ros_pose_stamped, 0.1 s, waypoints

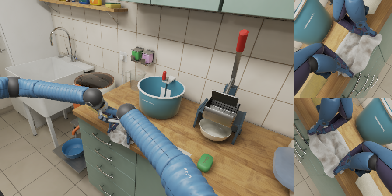R 681 -181 22, -11 -3 -99, 93 34 -12, 0, tips 15 30 144, 15 45 141, 6 38 71, -9 36 58. L 680 -56 22, -11 4 -99, -94 33 11, 0, tips 16 -26 145, 16 -42 140, 7 -38 70, -9 -36 58. Camera 179 -591 669, 72 46 -52, 57 -82 6
right_pose: {position: {x: 0.6806, y: -0.1806, z: 0.0222}, orientation: {x: -0.573, y: -0.817, z: 0.046, w: 0.035}}
right_gripper: {position: 0.0000}
right_thumb: {thumb_x: 0.0151, thumb_y: 0.0303, thumb_z: 0.1444}
right_index: {index_x: 0.0152, index_y: 0.0449, index_z: 0.1413}
right_middle: {middle_x: 0.0061, middle_y: 0.0384, middle_z: 0.0714}
right_ring: {ring_x: -0.0089, ring_y: 0.0357, ring_z: 0.0577}
left_pose: {position: {x: 0.6799, y: -0.0557, z: 0.0218}, orientation: {x: 0.576, y: -0.816, z: -0.047, w: 0.033}}
left_gripper: {position: 0.0000}
left_thumb: {thumb_x: 0.0155, thumb_y: -0.0261, thumb_z: 0.1449}
left_index: {index_x: 0.0157, index_y: -0.0422, index_z: 0.1398}
left_middle: {middle_x: 0.0067, middle_y: -0.0381, middle_z: 0.0696}
left_ring: {ring_x: -0.0087, ring_y: -0.0356, ring_z: 0.0575}

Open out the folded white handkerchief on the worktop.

right_pose: {position: {x: 0.6848, y: -0.1806, z: 0.0196}, orientation: {x: -0.573, y: -0.817, z: 0.048, w: 0.036}}
right_thumb: {thumb_x: 0.0181, thumb_y: 0.0680, thumb_z: 0.1374}
right_index: {index_x: 0.0215, index_y: 0.0145, index_z: 0.1221}
right_middle: {middle_x: 0.0064, middle_y: 0.0379, middle_z: 0.0686}
right_ring: {ring_x: -0.0088, ring_y: 0.0351, ring_z: 0.0581}
left_pose: {position: {x: 0.6833, y: -0.0559, z: 0.0195}, orientation: {x: 0.575, y: -0.816, z: -0.042, w: 0.030}}
left_gripper: {position: 0.0006}
left_thumb: {thumb_x: 0.0177, thumb_y: -0.0638, thumb_z: 0.1391}
left_index: {index_x: 0.0210, index_y: -0.0151, index_z: 0.1219}
left_middle: {middle_x: 0.0072, middle_y: -0.0374, middle_z: 0.0671}
left_ring: {ring_x: -0.0087, ring_y: -0.0350, ring_z: 0.0579}
